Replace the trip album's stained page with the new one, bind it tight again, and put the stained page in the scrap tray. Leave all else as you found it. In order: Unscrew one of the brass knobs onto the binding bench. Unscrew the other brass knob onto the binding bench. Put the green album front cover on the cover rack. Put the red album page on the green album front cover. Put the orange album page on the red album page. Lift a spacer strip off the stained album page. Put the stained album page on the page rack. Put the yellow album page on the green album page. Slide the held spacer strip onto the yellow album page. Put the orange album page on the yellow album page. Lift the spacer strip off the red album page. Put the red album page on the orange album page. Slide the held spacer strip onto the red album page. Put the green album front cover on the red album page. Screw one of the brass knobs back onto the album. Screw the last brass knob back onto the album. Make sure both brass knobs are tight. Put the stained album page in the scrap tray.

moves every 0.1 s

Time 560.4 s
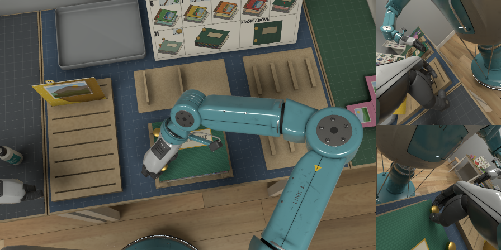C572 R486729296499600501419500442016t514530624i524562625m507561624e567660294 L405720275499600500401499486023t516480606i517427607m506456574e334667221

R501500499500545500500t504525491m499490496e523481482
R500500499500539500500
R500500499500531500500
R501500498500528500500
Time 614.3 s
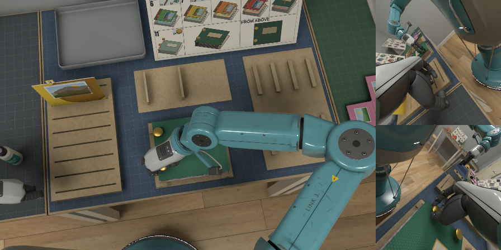C572 R487729295499600501403500476011t514534624i523561625m500558624e576661288 L405720275499600500401499486023t516480606i517427607m506456574e334668221

R499499500500515500500
R499500500500515500500
R500500498500515500500
R500500497500515500500
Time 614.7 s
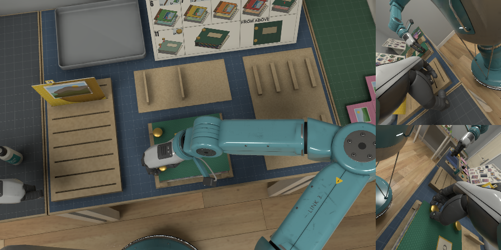C572 R487729296499600501400499498012t515533624i530558624m509562625e578659286 L405721275499600500401499486023t516480606i517427607m506456574e334668221

R500500498500515499500e501494498
R500500498500515499500
R500500498500515500500t510540478m495478489
R500500499500514500500
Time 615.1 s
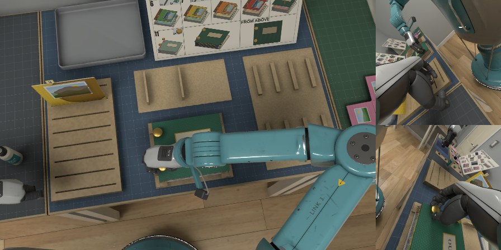C572 R487729295500600502402500521010t510534623i529556624m510563625e578658285 L405721275499600500401499486023t516480606i517427607m506456574e334667221

R500500499500511500500
R500500499500508500500t514539478m493477488
Rt515533483i491486493m494480490
Rt516530486i492488494m494481491
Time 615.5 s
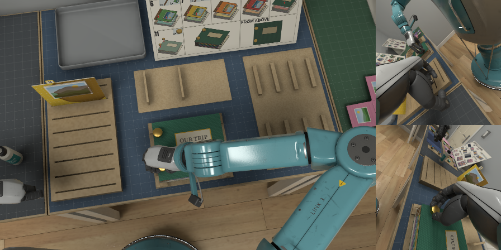C572 R487729295500600502405499532011t509534623i528556624m511564625e579660285 L405720275499600500401499486023t516480606i517427607m506456574e334667221

Rt517534483i492485493m494478490
Rt518538479i494483492m496476488
Rt517537481m500477489
Rt509518494i498492497m504490496
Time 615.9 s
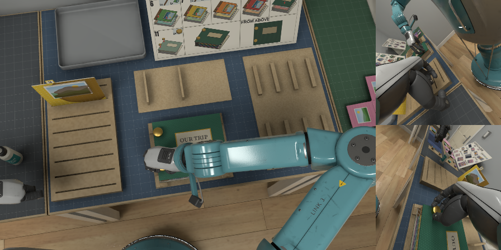C572 R487729295500600501405499531011t508534623i525557624m506564625e579660285 L405720275499600500401499486023t516480606i517427607m506456574e334667221

Rt500499500i501500500m499500500
Rt500499500i500501500m496500500
Rt501498500i500502500m499501499
Rt501498500i500503500m500502499
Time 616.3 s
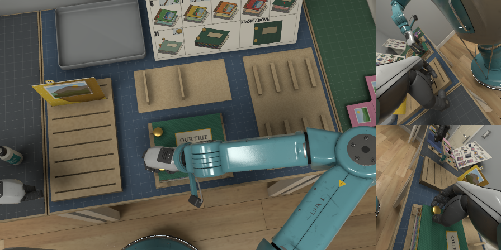C572 R487729295500600501405499532016t507532623i527559624m505566626e579660285 L405720275499600500401499486023t516480606i517427607m506456574e334667221

Rt501497500i500504500m499504500
Rt504489501i499511501m500509500
Rt505487501i499517500m501511500
Rt505490501i497514501m501507500
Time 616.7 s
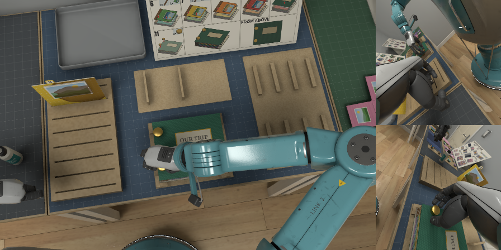C572 R487729295500600502405499532035t511523624i526570625m505574625e579660285 L405721275499600500401499486023t516480606i517427607m506456574e334667221

Rt504495500i498506500m501502500
Rm500499500
hold
Rm500499500
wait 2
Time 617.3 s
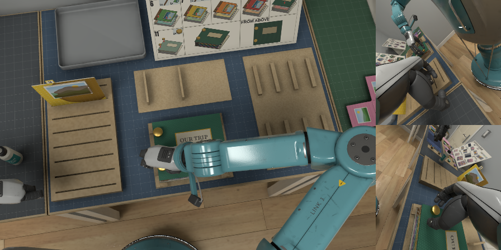C572 R487729295500600502405499532043t515518624i524576625m506576625e579660285 L405721275499600500401499486023t516480606i517427607m506456574e334667221

R500496500
R500492500499500500500
R500488501
R500487504
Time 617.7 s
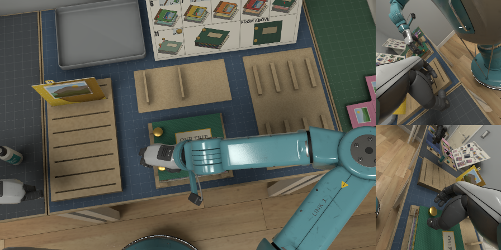C572 R487725295500600501405500532043t515518624i524576625m506576625e579658284 L405721275499600500401499486023t516480606i517427607m506456574e334667221

R499488510e498489500
R498491515 Le500501500
R496495519
R497497519
